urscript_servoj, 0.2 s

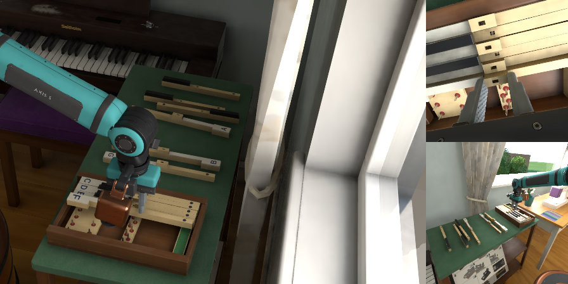R joints 27 8 101 0 71 85, 654 -302 81, 0 0 -100, 93 -37 0, 29. Camera 577 -1300 1137, 18 74 -65, 98 -17 9
servoj([0.4720, 0.1432, 1.7570, 0.0024, 1.2386, 1.4779])
rq_move(188)

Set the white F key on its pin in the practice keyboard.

servoj([0.4727, 0.1460, 1.7658, 0.0025, 1.2260, 1.4771])
rq_move(218)
